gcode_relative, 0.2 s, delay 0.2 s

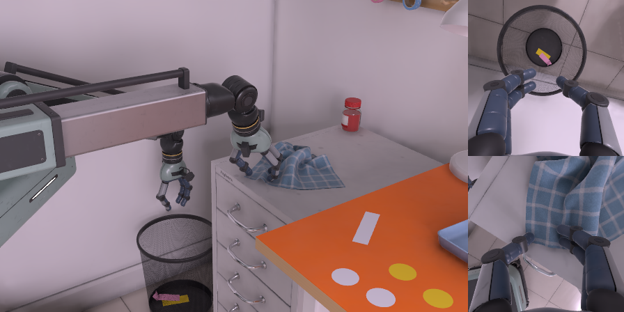R 531 439 679, 13 39 -91, 99 -14 8, 36, tips 0 -27 145, 12 25 146, -12 28 147. L 236 683 416, 0 0 -100, -54 -84 0, 31, tips 0 25 145, 12 -23 146, -12 -23 146. Camera 700 -689 1271, -18 88 -44, 98 20 0

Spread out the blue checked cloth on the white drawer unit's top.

T1 G91 G1 X-0.5 Y0.2 Z0.0 A-0.4 B-0.8 C0.3 S28.6
T1 M100 (thumb) 0.0 1.0 0.0
T1 M100 (index) 0.0 -2.2 0.0
T2 G91 G1 X0.9 Y-0.1 Z45.9 A0.0 B0.0 C0.0 S31.5
